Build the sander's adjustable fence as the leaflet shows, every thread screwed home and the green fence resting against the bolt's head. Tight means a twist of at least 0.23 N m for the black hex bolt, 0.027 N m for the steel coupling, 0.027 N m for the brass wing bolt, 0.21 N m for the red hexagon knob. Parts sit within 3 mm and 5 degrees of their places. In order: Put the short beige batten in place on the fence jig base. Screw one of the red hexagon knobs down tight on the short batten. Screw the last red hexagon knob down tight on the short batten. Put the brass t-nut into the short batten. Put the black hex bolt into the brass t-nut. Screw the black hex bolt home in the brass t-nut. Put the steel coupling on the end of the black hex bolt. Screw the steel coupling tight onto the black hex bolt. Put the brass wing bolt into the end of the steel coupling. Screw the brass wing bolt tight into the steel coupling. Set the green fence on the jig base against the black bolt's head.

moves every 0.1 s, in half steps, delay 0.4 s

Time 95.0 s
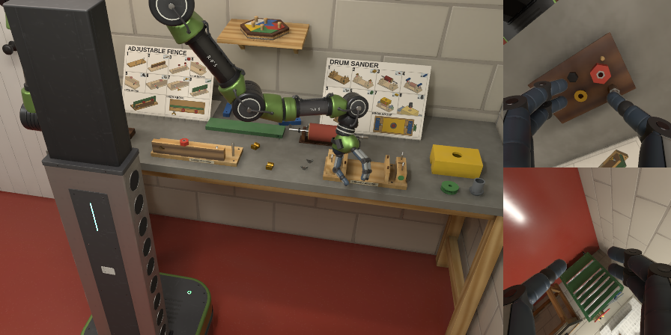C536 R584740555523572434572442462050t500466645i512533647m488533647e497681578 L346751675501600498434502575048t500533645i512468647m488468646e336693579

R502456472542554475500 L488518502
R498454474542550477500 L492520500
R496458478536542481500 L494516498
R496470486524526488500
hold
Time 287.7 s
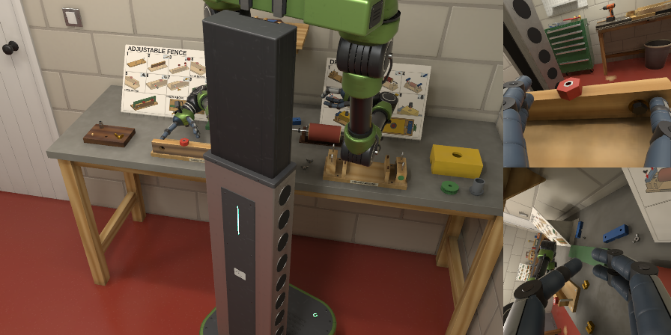C536 R574728669430540559559579517012t500485645i512514647m488514646e585715562 L430758647495519402405530511126t500586640i512426647m488426647e476717621

L521514489503502527500
L512510486
L504506488
hold
hold
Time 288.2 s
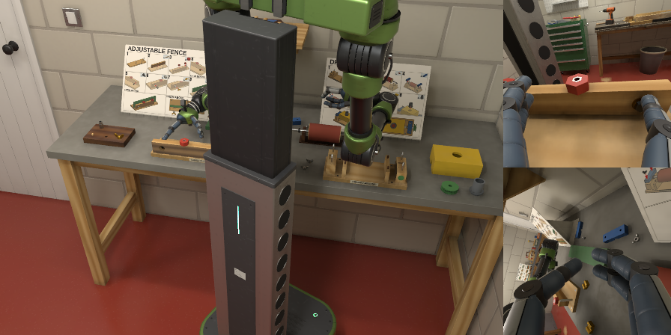C536 R574728669430540559559579517012t500485645i512514647m488514646e585715562 L434758648491519402403520512126t500577645i512426647m488426647e478717621

hold
L498500494
L492502492
L492508490
L491512489
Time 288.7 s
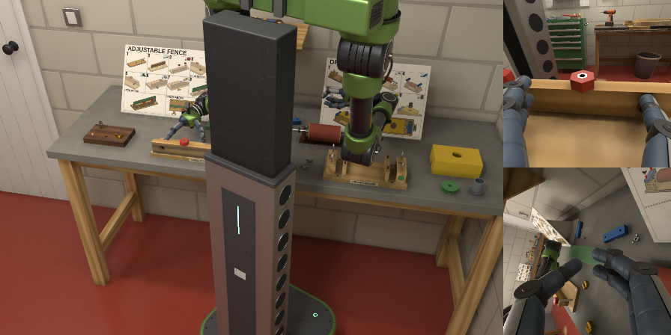C536 R574728669430540559559579517012t500485645i512514647m488514646e585715562 L435759647490519402402513513126t500576645i512426647m488426647e478717620

L493516488
L492520486t500501500
L489524485
L487528484500498494500
Lt500503499
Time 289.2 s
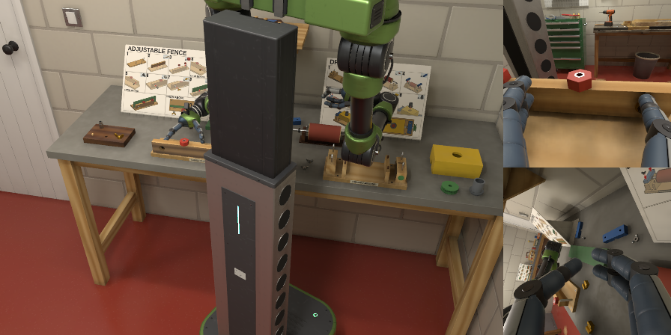C536 R574728669430540559559579517012t500485645i512514647m488514646e585715562 L434760646489519402402511513126t500574646i512426647m488426647e478717620

Lt500505498
Lt500506497
Lt500507497
Lt500508496
L491520484t500509496
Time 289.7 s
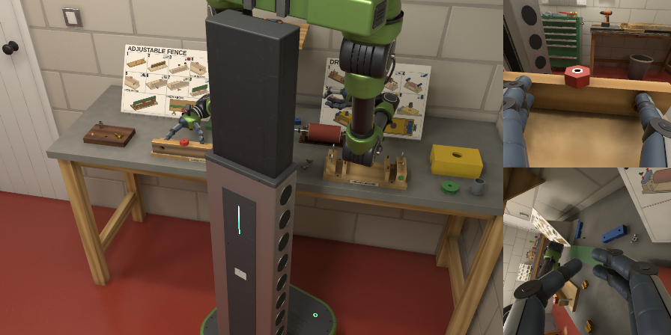C536 R575729668430540559559579517012t500485645i512514647m488514646e585715562 L434761647485519403401505516126t500571647i512426647m488426647e478717620

Lt500510496
Lt500511496
L488520486
L485520485t500511495
L480520484t500512494
L479520485t500513494
L479518485t500514493
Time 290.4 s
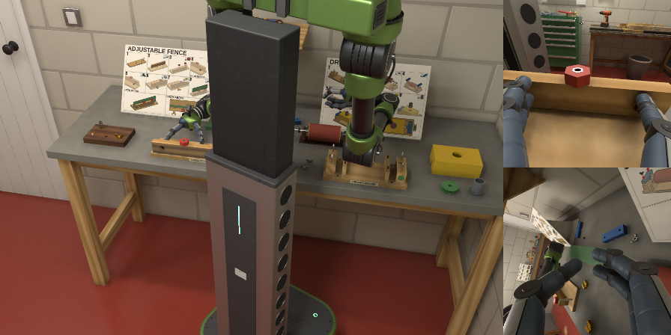C536 R575728668430540559559579517012t500485645i512514647m488514646e585715561 L434762646485519403401504516126t500572647i512426647m488426647e478717620

Lt500515493
Lt500504498
Lt500498501
Lt500495503
Lt500492504
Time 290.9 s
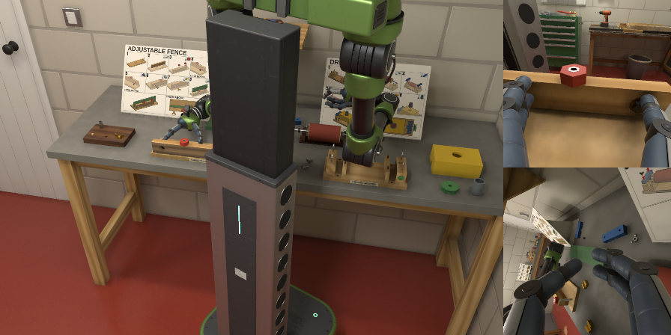C536 R575728668430540559559579518012t500485645i512514647m488514646e585715561 L432763646485519403401506516126t500582643i512426647m488426647e478717620

Lt500490505
Lt500487506
L500500494t500486507
L496500502t500486507
L493496509t500486506
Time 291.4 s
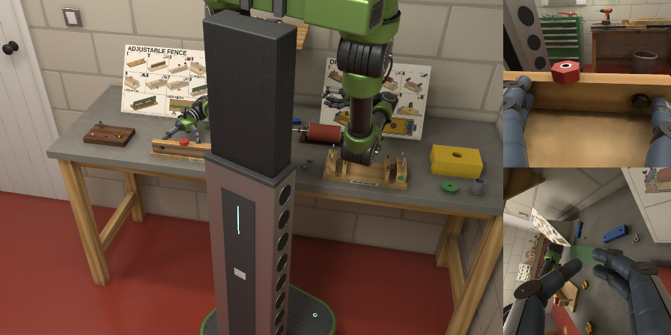C536 R574728669430540559559579517012t500485645i512514647m488514646e585715562 L430764645488519403402511515126t500587639i512426647m488426647e477717621

L493492514t500487506
L496486512t500489504
L501486508t500491503
L507488501
L512496497t500495502
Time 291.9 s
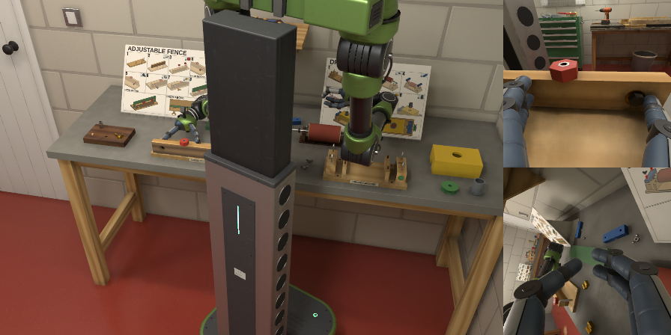C536 R574728669430540559559579517012t500485645i512514647m488514646e585715562 L430764647488519403402512515126t500577645i512426647m488426647e477716622

L515502494
L510508494t500497501
L506512493
L500514494t500496501
L498516494
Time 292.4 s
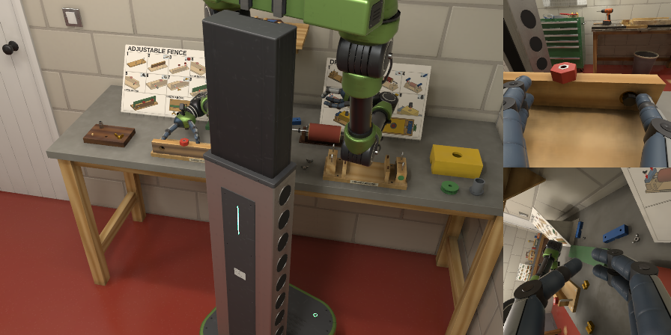C536 R574728669430540559559579517012t500485645i512514647m488514646e585715562 L429762649489519402402512513126t500571647i512426647m488426647e476716624

L493512494
L491508495t500498501
L490496498t500499501
L489488500t500500501
L492486501
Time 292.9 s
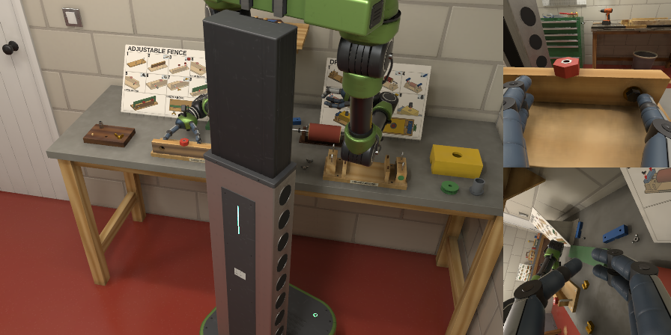C536 R574728669430540559559579517012t500485645i512514647m488514646e585715562 L430764649488519402402512514126t500572646i512426647m488426647e476716625

Lt500502499
Lt500503498
hold
hold
L508486494
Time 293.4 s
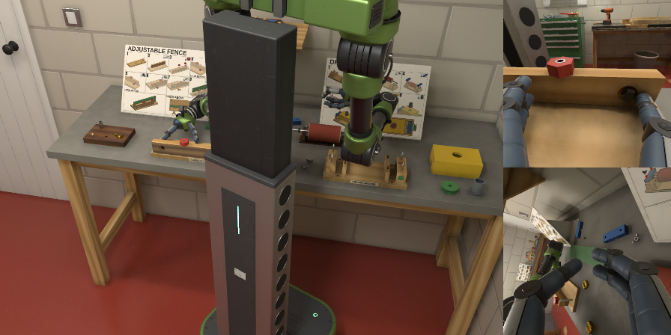C536 R574728669430540559559579517012t500485645i512514647m488514646e585715562 L428764649489519402402512513126t500572647i512426647m488426647e475715626

L516474491
L524472490
L525480487
L521490487
L512496486
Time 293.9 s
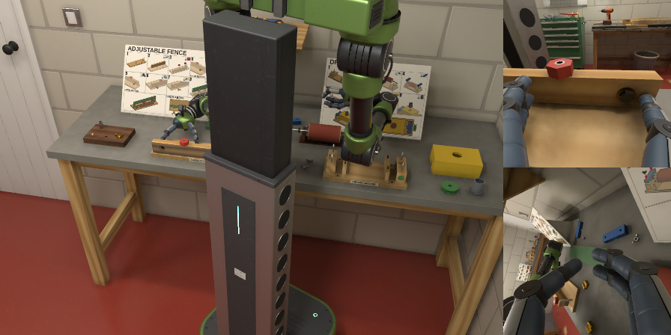C536 R574728669430540559559579517012t500485645i512514647m488514646e585715562 L428763649490519402402513513126t500575645i512426647m488426647e475715626

L504500488
L502504488
L502510488
L503514486
L503518486t500499501
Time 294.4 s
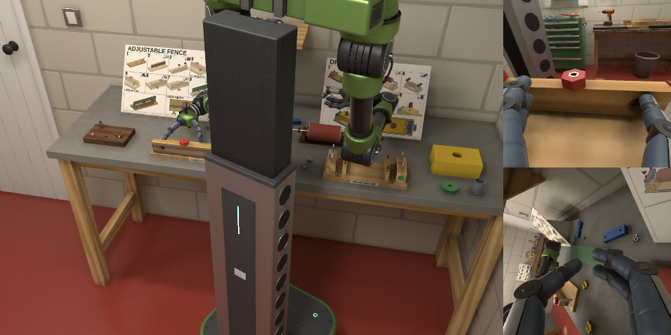C536 R574728669430540559559579517012t500485645i512514647m488514646e585715562 L432759647489519402402512513126t500575645i512426647m488426647e478717621

L503520486
L501522487t500497502
L502524488t500494503
L502524488t500492504
L504522490t500489505
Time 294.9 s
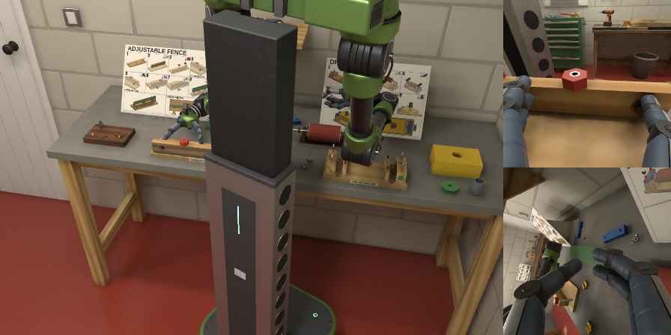C536 R574728669430540559559579517012t500485645i512514647m488514646e585715562 L433760646488519403401510514126t500578644i512426647m488426647e478717620

Lt500486506
Lt500483507
Lt500480508
Lt500478509
Lt500476510
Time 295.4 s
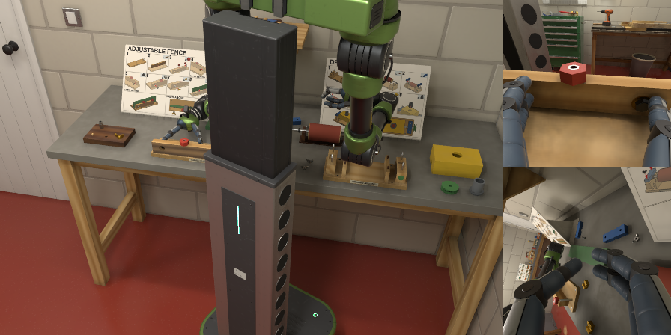C536 R574728669430540559559579517012t500485645i512514647m488514646e585715562 L432763646487519403401507514126t500585641i512426647m488426647e478717621

Lt500475510
Lt500473510
Lt500471510
L511510489t500470511
L512512488t500469511
L517516489t500467511
Lt500466511
L518518486t500464511
Lt500462511
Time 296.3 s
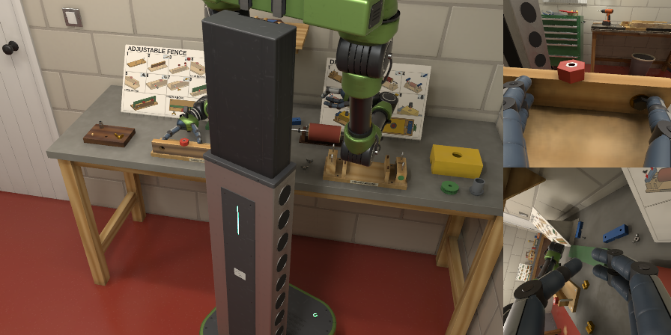C536 R574728669430540559559579517012t500485645i512514647m488514646e585715562 L432764646487519403401506514126t500582642i512426647m488426647e478717621

Lt500461511
L516514487t500460511
Lt500459511
Lt500459511
hold
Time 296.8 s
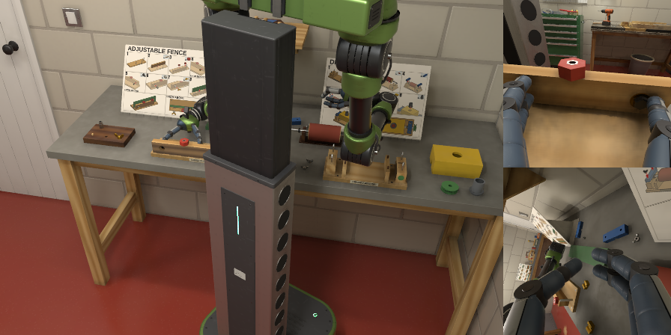C536 R573728669430540559559579517012t500485645i512514647m488514646e585715562 L432764646487519403401504515126t500583642i512426647m488426647e478717622

L518514486
hold
hold
L518516486
L518518486
hold
L518518486
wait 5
